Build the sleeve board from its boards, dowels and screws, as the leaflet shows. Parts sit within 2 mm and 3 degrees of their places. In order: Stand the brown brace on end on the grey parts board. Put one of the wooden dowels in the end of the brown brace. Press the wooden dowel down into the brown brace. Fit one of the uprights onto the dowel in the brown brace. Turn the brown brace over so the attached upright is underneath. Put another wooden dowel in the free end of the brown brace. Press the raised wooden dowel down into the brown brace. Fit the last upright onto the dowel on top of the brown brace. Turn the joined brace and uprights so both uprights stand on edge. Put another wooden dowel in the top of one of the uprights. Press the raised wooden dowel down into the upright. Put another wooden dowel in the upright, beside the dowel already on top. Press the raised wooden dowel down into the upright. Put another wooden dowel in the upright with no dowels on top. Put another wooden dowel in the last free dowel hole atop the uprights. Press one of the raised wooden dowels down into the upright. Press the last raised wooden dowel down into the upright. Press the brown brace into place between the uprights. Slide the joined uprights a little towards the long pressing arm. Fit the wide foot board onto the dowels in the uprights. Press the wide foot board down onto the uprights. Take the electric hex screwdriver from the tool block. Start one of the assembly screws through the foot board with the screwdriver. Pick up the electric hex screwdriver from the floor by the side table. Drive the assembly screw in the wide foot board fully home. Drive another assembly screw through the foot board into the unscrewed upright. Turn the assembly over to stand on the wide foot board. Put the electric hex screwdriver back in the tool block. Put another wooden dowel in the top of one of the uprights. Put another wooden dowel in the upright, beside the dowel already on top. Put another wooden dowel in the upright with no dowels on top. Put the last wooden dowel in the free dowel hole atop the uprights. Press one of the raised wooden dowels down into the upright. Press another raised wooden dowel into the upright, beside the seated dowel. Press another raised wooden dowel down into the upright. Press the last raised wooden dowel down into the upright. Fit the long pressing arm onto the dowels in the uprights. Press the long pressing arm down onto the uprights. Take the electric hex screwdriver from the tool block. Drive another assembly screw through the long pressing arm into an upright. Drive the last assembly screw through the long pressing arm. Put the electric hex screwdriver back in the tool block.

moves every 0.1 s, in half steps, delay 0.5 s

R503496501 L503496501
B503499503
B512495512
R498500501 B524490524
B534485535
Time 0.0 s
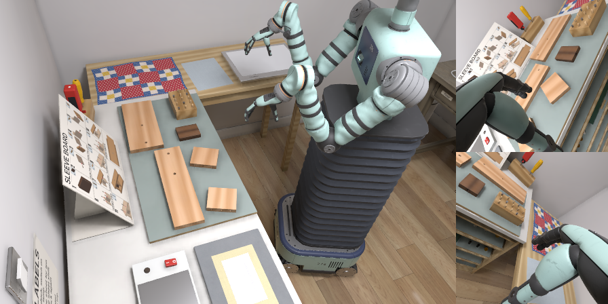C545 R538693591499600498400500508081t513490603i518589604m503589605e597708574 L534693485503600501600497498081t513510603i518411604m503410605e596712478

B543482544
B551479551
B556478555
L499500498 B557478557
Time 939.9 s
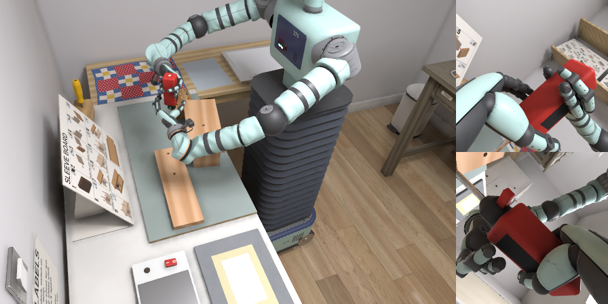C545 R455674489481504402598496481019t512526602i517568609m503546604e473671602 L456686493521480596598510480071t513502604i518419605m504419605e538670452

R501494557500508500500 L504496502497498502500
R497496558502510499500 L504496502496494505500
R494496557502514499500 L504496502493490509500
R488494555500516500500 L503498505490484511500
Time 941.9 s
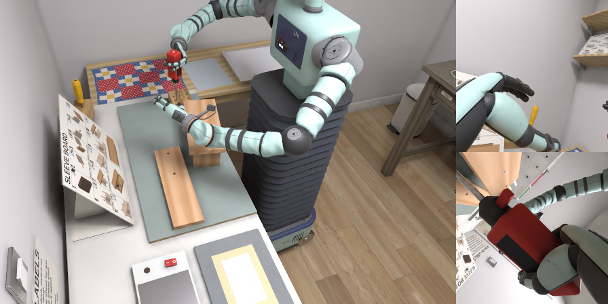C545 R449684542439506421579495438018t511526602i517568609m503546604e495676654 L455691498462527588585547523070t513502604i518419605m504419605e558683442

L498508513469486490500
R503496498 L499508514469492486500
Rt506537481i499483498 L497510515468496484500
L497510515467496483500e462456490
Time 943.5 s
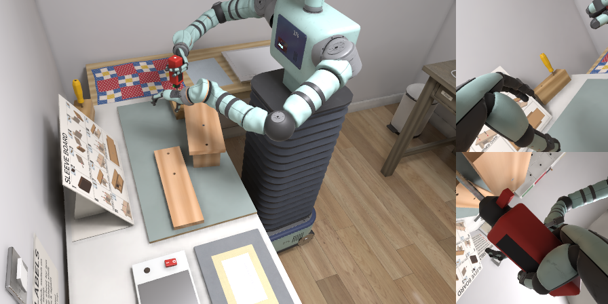C545 R449688543438506422578495438019t511526602i516568609m503546604e496678654 L449704510473593526595530490070t513502604i518419605m504419605e540665448

L499508514488532491500
L499508514488532491500
L501510513488534491500
L502510515488534491500
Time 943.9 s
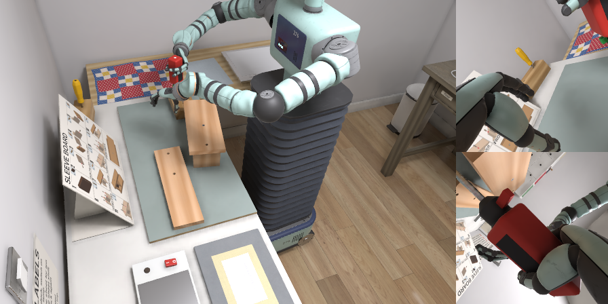C545 R449688543438506422578495438019t511526602i516568609m503546604e496678654 L448707514489599512594514469070t513502604i518419605m504419605e532654454

L499508514488532491500
L498508513489530493500
L503506512491526493500
L503504510493522495500
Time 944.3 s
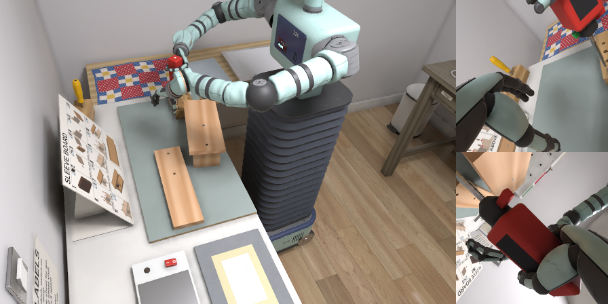C545 R449688543438506422578495438019t511526602i516568609m503546604e496678654 L448711517500600503582501442070t513502604i518419605m504419605e527654461

L503502505495514496500
L504500502496508498500
hold
hold
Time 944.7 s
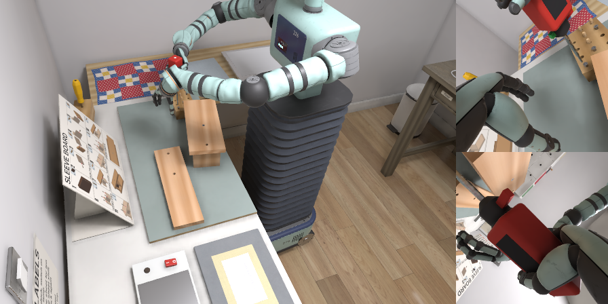C545 R449688543438506422578495438019t511526602i516568609m503546604e496678654 L447713520507600494566491426070t513502604i518419605m504419605e524657470

hold
hold
hold
R503496498 L503498498
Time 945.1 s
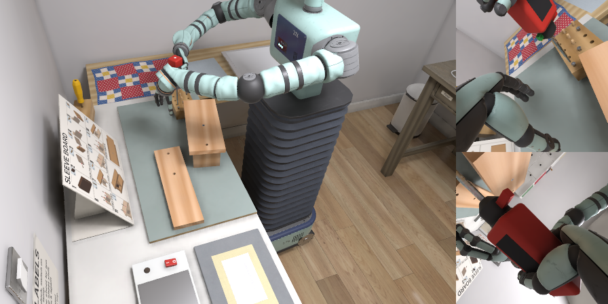C545 R449688543438506421578495438018t511526602i516568609m503546604e496678654 L447714521508599490560487421070t513502604i518419605m504419605e522658474

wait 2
L503496498
R504498500
R505502501
R505504501
R505504501
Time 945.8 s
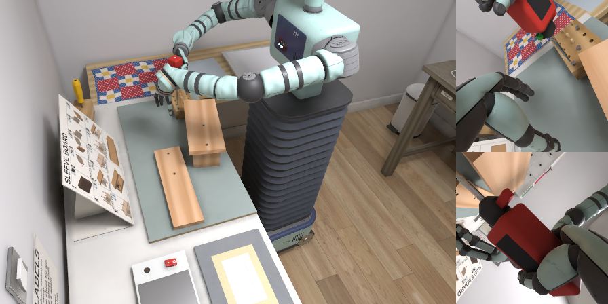C545 R449688543438506421578495438018t511526602i516568609m503546604e496678653 L447714521508599490560487421070t513502604i518419605m504419605e522658474

R505502501
R504502500
hold
R504496500
hold
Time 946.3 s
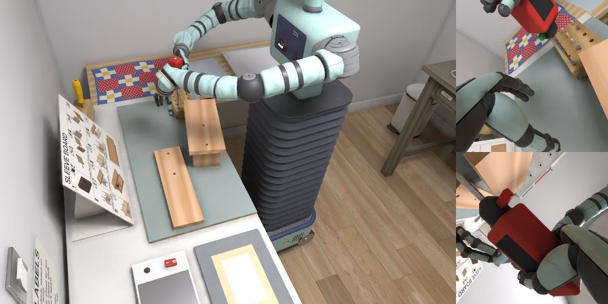C545 R450689543438506421578495438018t511526602i516568609m503546604e497679654 L447714521508599490560487421070t513502604i518419605m504419605e522658474

hold
R503498498
R503500498
hold
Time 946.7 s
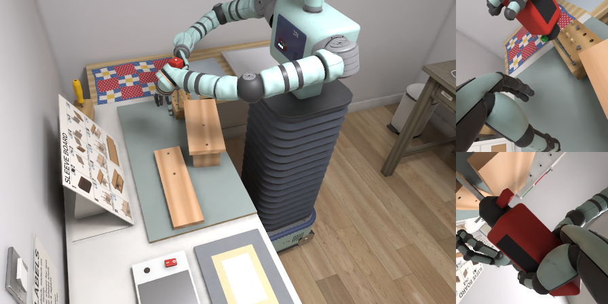C545 R450690544438506421578495438018t511526602i516567609m503546604e497680654 L447714521508599490560487421070t513502604i518419605m504419605e522658474

R504498500
R504500500
R504502500
hold
R502498499
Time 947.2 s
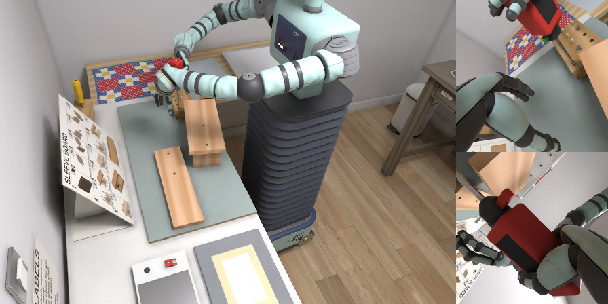C545 R450691543438506421578495438018t511526602i516567609m503546604e497680654 L447714521508599490560487421070t513502604i518419605m504419605e522658474

R502500499
hold
hold
hold
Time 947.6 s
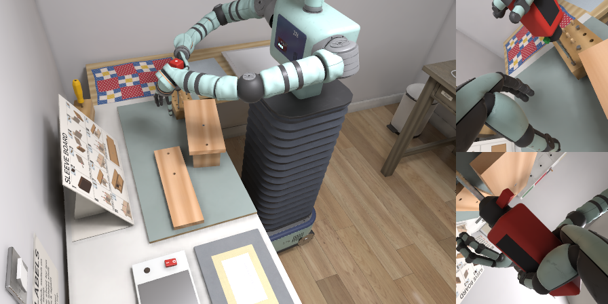C545 R450692544438506421578495438018t511526602i516567609m503546604e498681654 L447714521508599490560487421070t513502604i518419605m504419605e522658474

R502500499
hold
hold
hold
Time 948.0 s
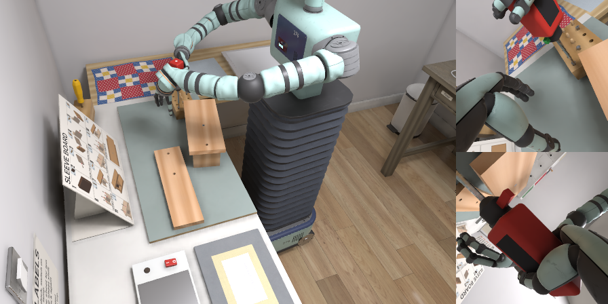C545 R450692543438507421578495438018t511526602i516567609m503546604e498681653 L447714521508599490560487421070t513502604i518419605m504419605e522658474

hold
hold
R504496500
hold
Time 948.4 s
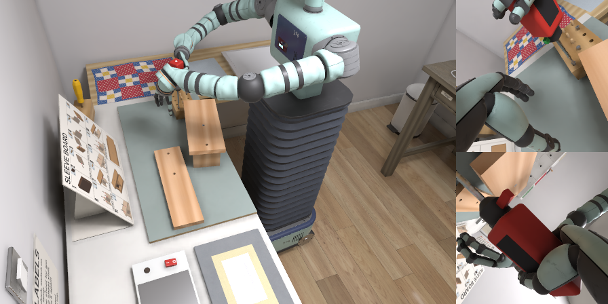C545 R450692543438507421578495438018t511526602i516567609m503546604e497681653 L447714521508599490560487421070t513502604i518419605m504419605e522658474

R504494500
R502492499
R502488499
R504488500
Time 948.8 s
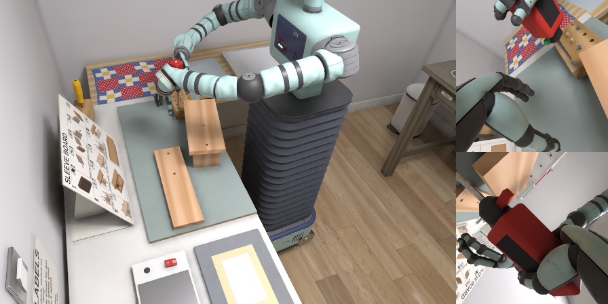C545 R450693544438506421578495438018t511526602i516567609m503546604e498681653 L447714521508599490560487421070t513502604i518419605m504419605e522658474

R504488500
R504486500
R503484498
R503484498
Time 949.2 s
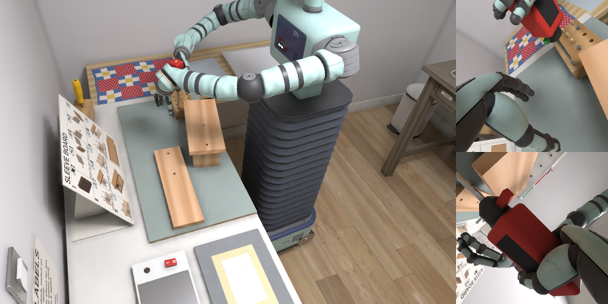C545 R450692544438506421578495438018t511526602i516567609m503546604e498681653 L447714521508599490560487421070t513502604i518419605m504419605e522658474

R503484498
R504484500
R504486500
R503488498
